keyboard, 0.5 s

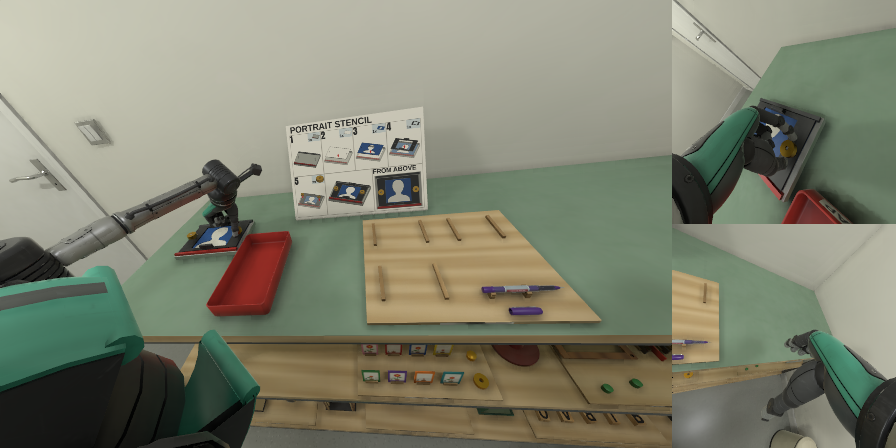R 433 167 111, 0 100 0, 65 0 76, 96, tips 15 -12 123, 21 106 124, 4 106 125, -13 107 122, -28 104 102. L -363 368 545, 0 100 0, 81 0 -58, 7, tips 0 -31 124, 32 -60 126, 6 -45 69, -10 -42 61, -22 -41 56. Base. Head 41 26. Camera 408, -8 58 81, 99 14 0

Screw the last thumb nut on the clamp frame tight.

L> z4 thumb 16 -3 -1 index -15 3 0
